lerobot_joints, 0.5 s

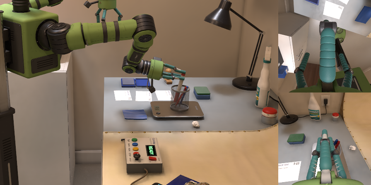R joints 105 43 -145 110 -162 96 -72, 558 -413 167, 66 -72 -21, -56 -65 51, 20. L joints 102 4 -74 68 95 -110 67, 492 -25 322, 0 0 -100, 0 -100 0, 102. Torso joints 704. Camera -995 -1511 825, 71 61 -36, 66 -75 2
{"right_j1.pos": 104.5, "right_j2.pos": 43.1, "right_j3.pos": -145.5, "right_j4.pos": 110.3, "right_j5.pos": -161.7, "right_j6.pos": 96.1, "right_j7.pos": -71.5, "right_grip.pos": 19, "left_j1.pos": 102.2, "left_j2.pos": 3.5, "left_j3.pos": -74.1, "left_j4.pos": 67.9, "left_j5.pos": 95.5, "left_j6.pos": -109.8, "left_j7.pos": 67.1, "left_grip.pos": 100, "t1.pos": 704.3}

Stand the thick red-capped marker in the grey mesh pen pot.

{"right_j1.pos": 99.1, "right_j2.pos": 38.9, "right_j3.pos": -142.0, "right_j4.pos": 103.8, "right_j5.pos": -154.7, "right_j6.pos": 99.2, "right_j7.pos": -70.6, "right_grip.pos": 1, "left_j1.pos": 102.2, "left_j2.pos": 3.5, "left_j3.pos": -74.1, "left_j4.pos": 67.9, "left_j5.pos": 95.5, "left_j6.pos": -109.8, "left_j7.pos": 67.1, "left_grip.pos": 100, "t1.pos": 704.3}
